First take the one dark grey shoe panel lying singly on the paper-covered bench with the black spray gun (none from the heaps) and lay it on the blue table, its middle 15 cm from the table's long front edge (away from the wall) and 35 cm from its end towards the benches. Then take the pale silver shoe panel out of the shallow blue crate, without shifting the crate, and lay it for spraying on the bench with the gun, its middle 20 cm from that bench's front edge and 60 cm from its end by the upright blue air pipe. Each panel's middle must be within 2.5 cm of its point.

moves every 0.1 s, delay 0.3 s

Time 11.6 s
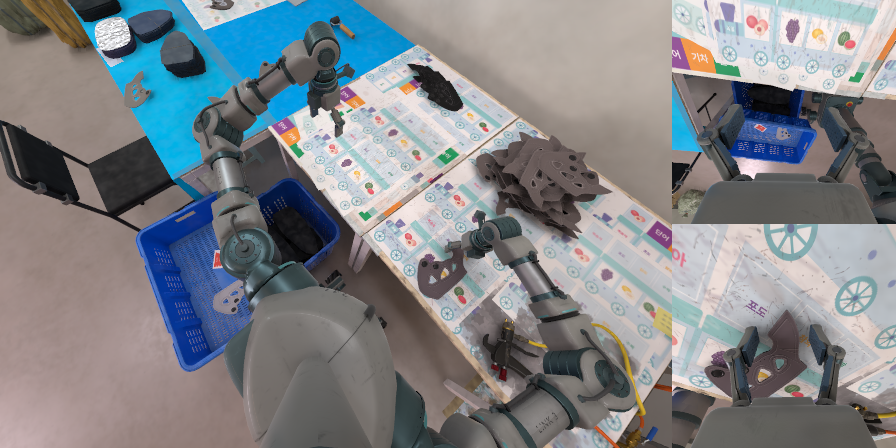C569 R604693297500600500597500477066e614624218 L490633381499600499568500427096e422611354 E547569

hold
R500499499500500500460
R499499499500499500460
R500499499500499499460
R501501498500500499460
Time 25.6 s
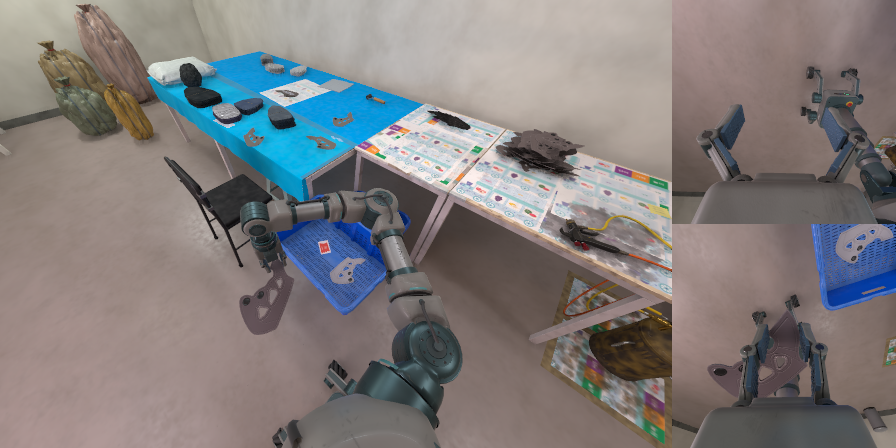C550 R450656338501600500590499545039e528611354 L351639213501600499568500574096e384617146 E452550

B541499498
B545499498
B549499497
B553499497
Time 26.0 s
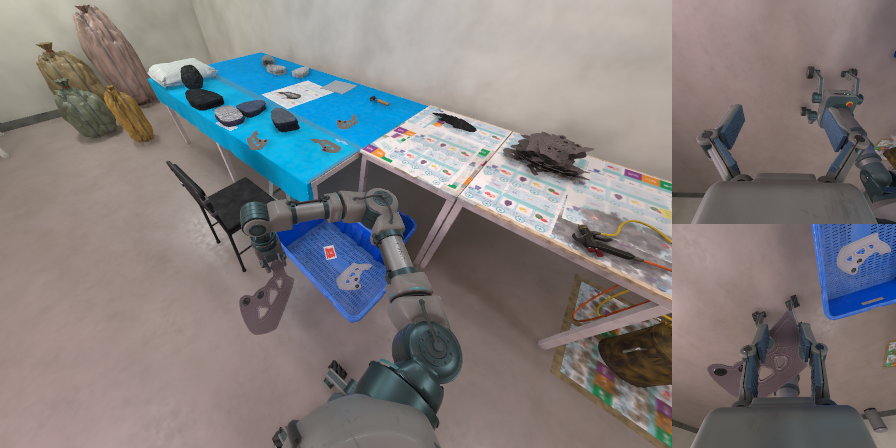C550 R450656338501600500590499545039e529611354 L351639213501600499568500574096e385617145 E452550

B557499497
B560499497
B563499497
B566498496
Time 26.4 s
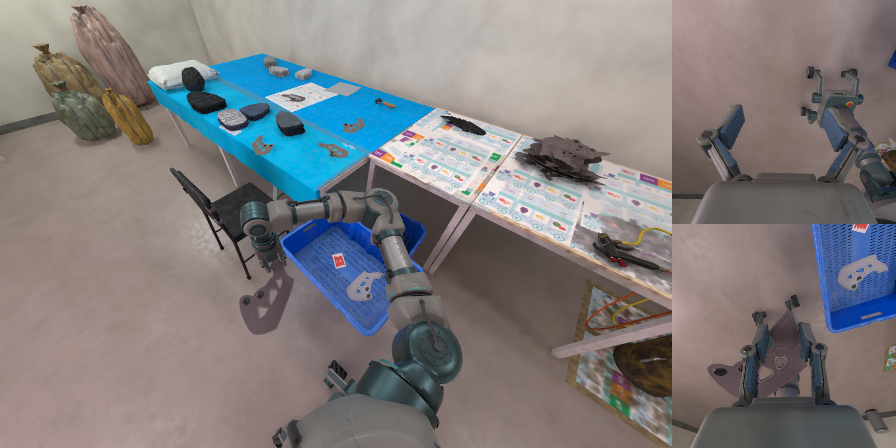C550 R450656338501600500590499545039e530611353 L351639213501600499568500574096e386616145 E452550

B568498496
B570498496
B572498496
B573498496
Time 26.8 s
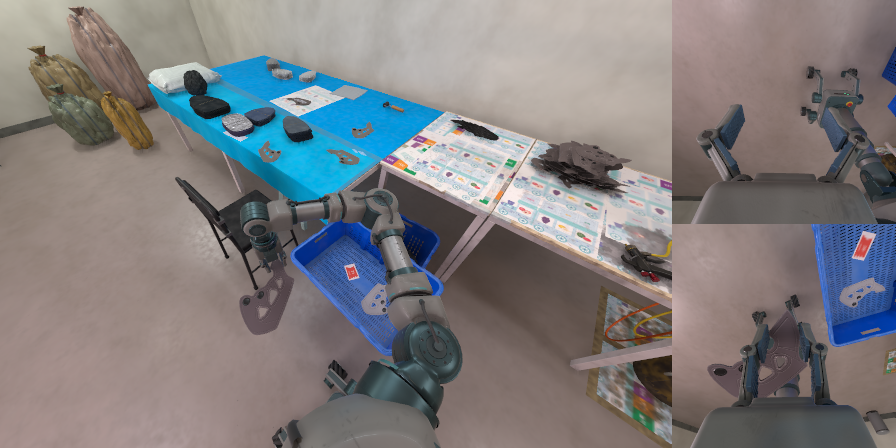C550 R451656338501600500590499545039e530611353 L351639213501600499568500574096e387616144 E452550

B575499496
B576499496
B576498496
B576498496
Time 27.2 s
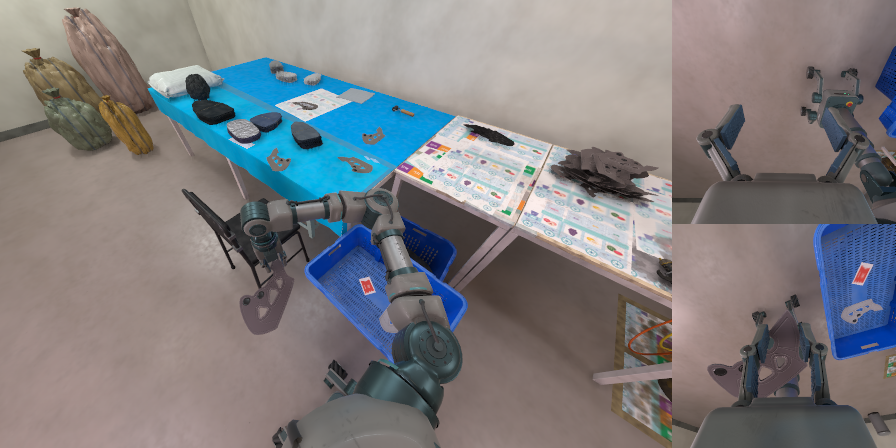C550 R450656338501600500590499545039e531611352 L351639213501600499568500574096e387616144 E452550

B575498496
B575498496
B575498496
B572499496
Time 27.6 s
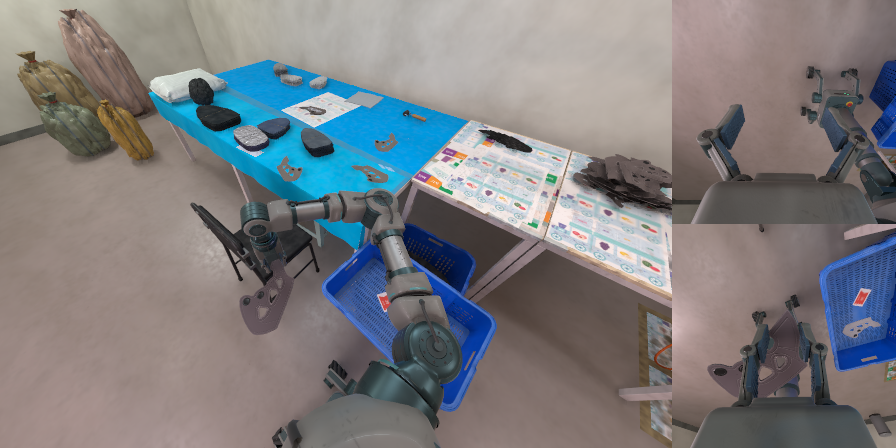C550 R451656338501600500590499545039e531611352 L351639213501600499568500574096e387616143 E452550

B570499496
B569499497
B567498497
B565498496
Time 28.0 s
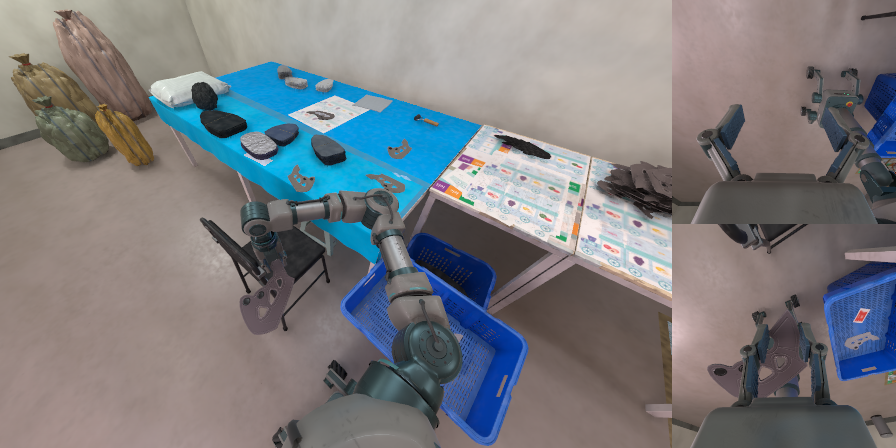C550 R451656337501600500590499544039e531611352 L351639213501600499568500574096e387616143 E452550

B561499496
B558499497
B555499497
B552499497
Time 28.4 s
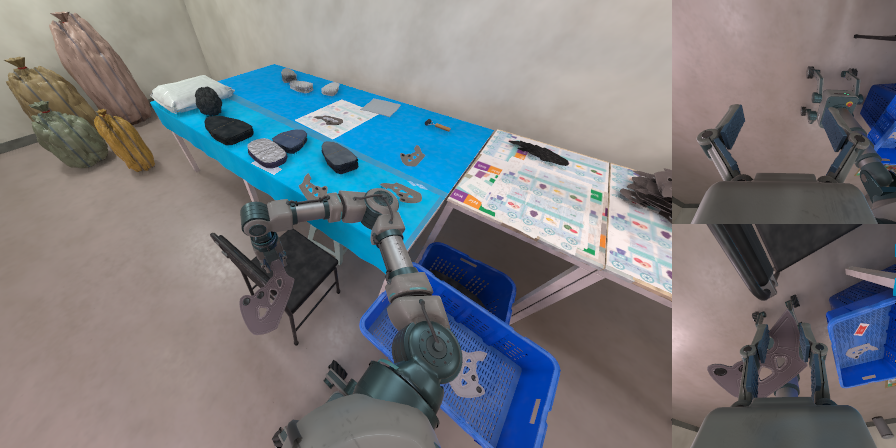C550 R451656337501600500590499545039e531611352 L352639213501600499568500574096e387616144 E452550

B547499498
B543499498
B539499498
B534499498
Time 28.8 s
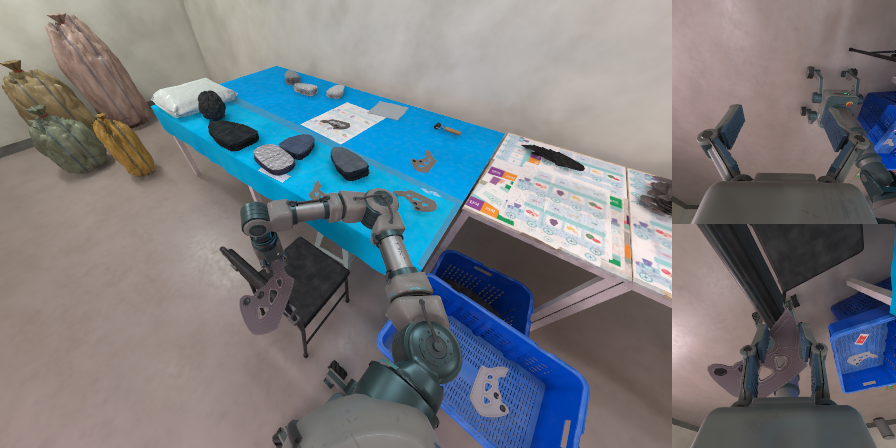C550 R451656337501600500590499545039e530611353 L352639212501600499568500574096e386616144 E452550

B530499498
B525500499
B520500499
B515500499
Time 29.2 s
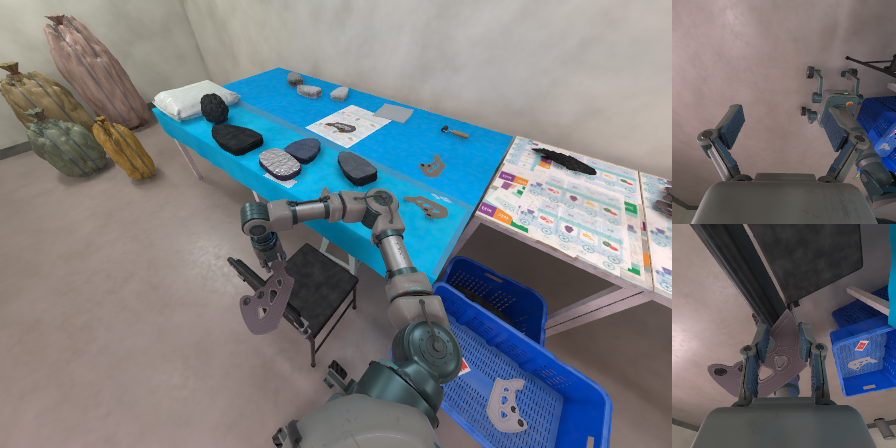C550 R451656337501600500590499545039e529611354 L352639212501600499568500574096e386616145 E452550

B510499500
hold
hold
hold
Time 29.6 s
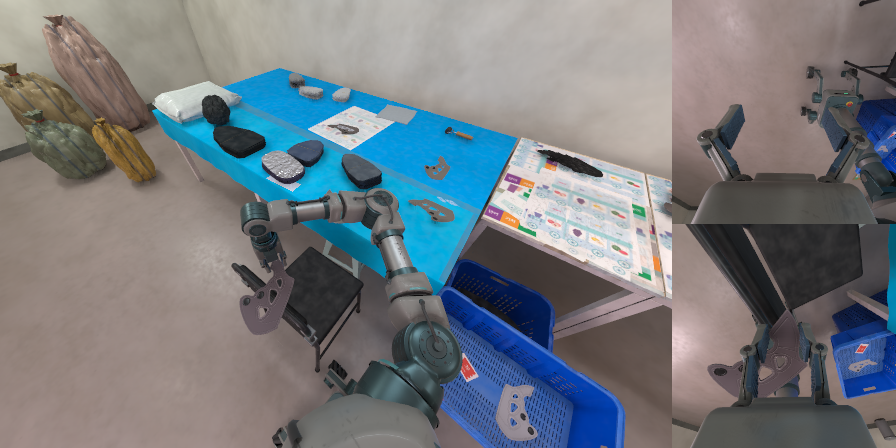C550 R451656337501600500590499545039e529611354 L352639212501600499568500574096e385616146 E452550

hold
hold
hold
hold
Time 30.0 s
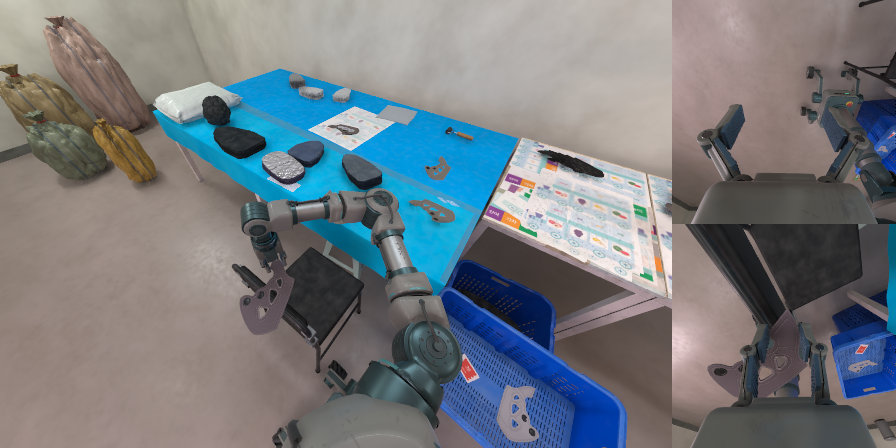C550 R450656338501600500590499545039e528611355 L351639213501600499568500574096e384616146 E452550

R514500508500505500500
R528502516500511500500
R539504523500516501500
R545505527500518500500
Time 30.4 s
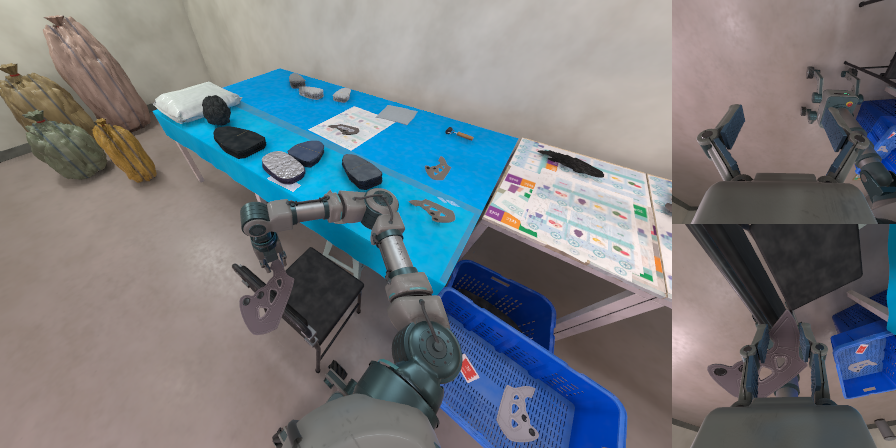C550 R451656338501600500590499544039e528611355 L351639213501600499568500574096e384616146 E452550

R547505528500519500500
R548506528500519500500
R547505528500519500500e542503493
R547505528500519499500e540502491
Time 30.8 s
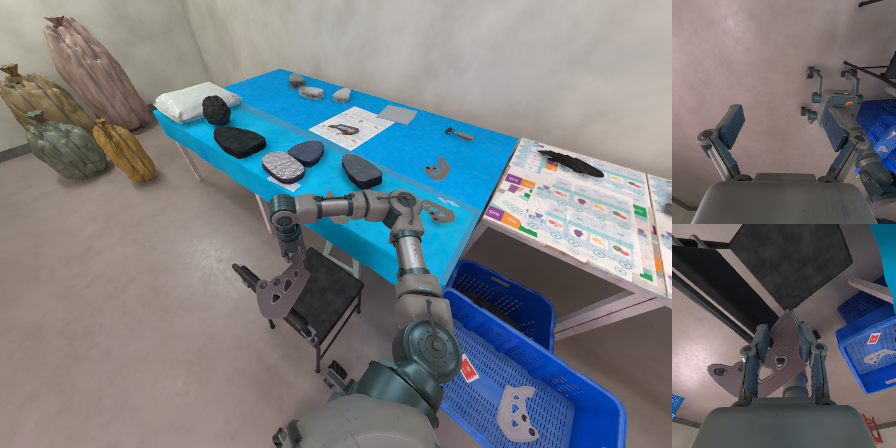C550 R467658348501600500598499521039e544613356 L351639213501600499568500574096e384616147 E452550

R546505528500519499500e537502489
R547505528500520500500
R547505527500519500500
R547506527500519500500
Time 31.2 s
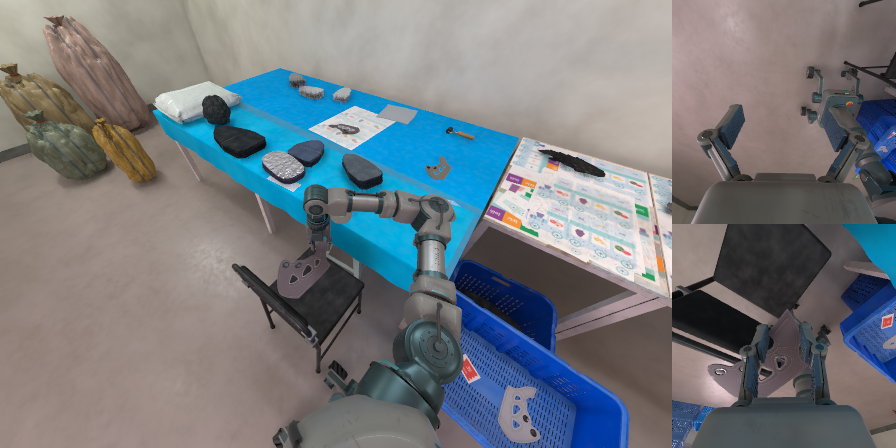C550 R487660359501600500600499493039e564614352 L352638212501600499568500574096e384616146 E452550

R546505528500519500500
R546505528500519499500
R546504527501519499500
R546504527501519500500
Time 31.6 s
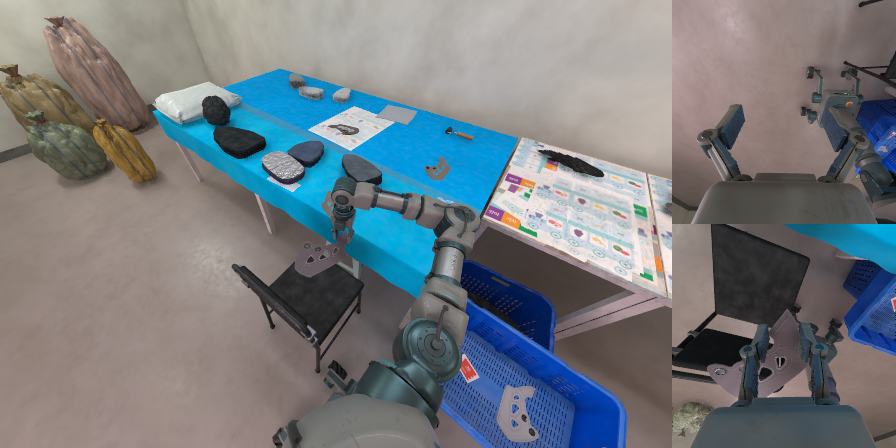C550 R506664372500600499594500465039e580616346 L351639213501600499568500574096e383616146 E452550

R546505527501519500500
R546505527501519500500
R546505527501519499500
R546505527500519500500
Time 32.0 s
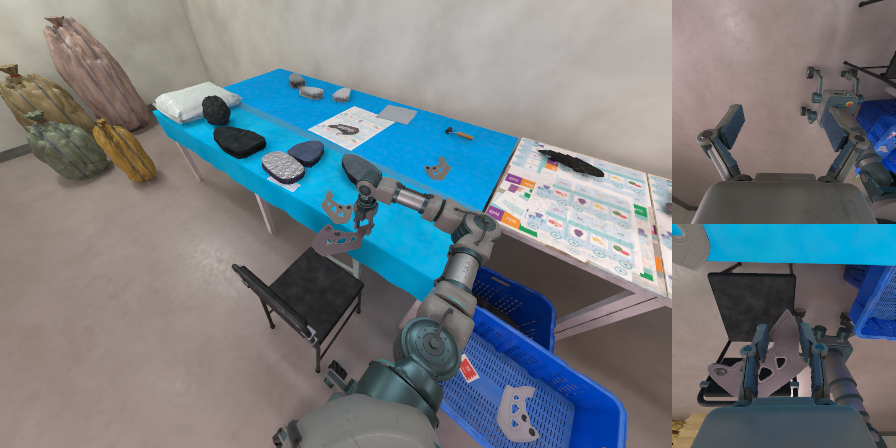C550 R526667384500600499580500440039e591617339 L351639213501600499568500574096e383616146 E452550

R546505527500519500500
R545506527501519500500
R544508526501519499500
R544512525501519499500
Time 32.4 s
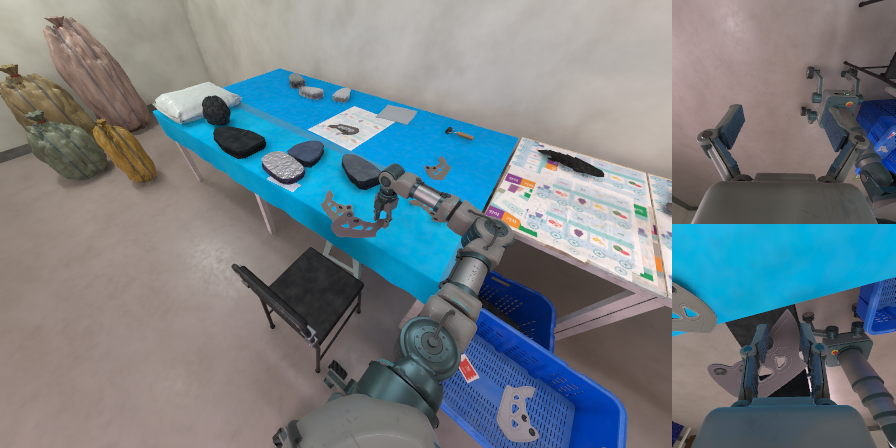C550 R543669394500600499562499422039e596617334 L351639213501600499568500574096e383616146 E452550

R541519525501519499500
R538525523501519499500
R530531518502517500500
R522535513502513500500
